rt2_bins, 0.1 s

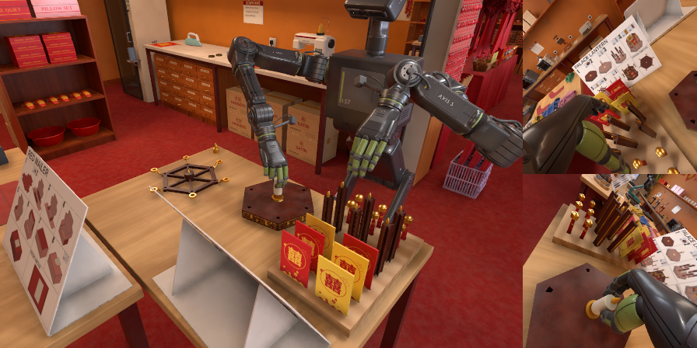R 472 -55 72, 1 0 -100, 43 90 0, 18, tips 15 30 124, 23 65 125, 5 62 125, -10 42 56, -22 42 51. L 459 218 239, 0 0 -100, -100 0 0, 96, tips 15 12 123, 21 -106 124, 4 -106 125, -13 -107 122, -28 -104 102. Base. Camera 1169 531 626, -63 -59 -50, -68 73 0

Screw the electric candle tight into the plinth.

0 128 128 128 128 128 113 246 128 128 128 128 128 128 128 128 128 128 128 128 128 128 128 128 128 128 128 128 128 0 128 128 128 128 128 128 128 128 128 128 128 128 128 128 128 128 128 128
